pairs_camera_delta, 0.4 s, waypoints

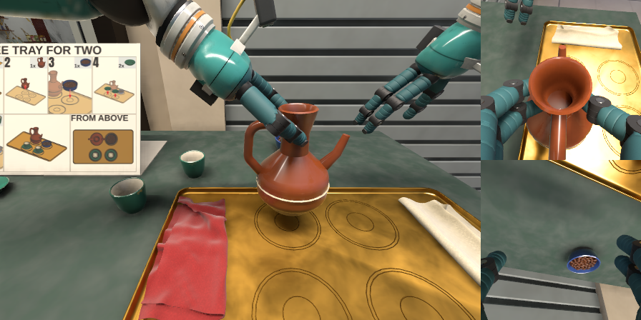R 277 -80 366, -17 59 79, -91 21 -36, 112, tips 0 -66 146, 12 64 147, -12 64 147. L 69 -41 264, 77 55 34, 3 50 -86, 30, tips 0 23 144, 12 -25 146, -12 -23 146. Base. Head 0 30. Camera 259, 0 -87 -50

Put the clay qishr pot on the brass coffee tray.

R: position x=+0 y=-1 z=+0 rotation rx=+0.1 ry=+0.0 rz=+0.0 grip=-1 thumb thumb_x=+0 thumb_y=+0 thumb_z=+0 index index_x=+0 index_y=+0 index_z=+0 middle middle_x=+0 middle_y=+0 middle_z=+0 | L: position x=+4 y=+21 z=-2 rotation rx=-0.1 ry=+1.0 rz=+0.6 grip=-15 thumb thumb_x=+0 thumb_y=-22 thumb_z=-9 index index_x=+0 index_y=+20 index_z=-6 middle middle_x=+0 middle_y=+16 middle_z=-5 | base forward=+0 left=+0 turn_left=+0.0 | head pan=+0.1 tilt=-0.1
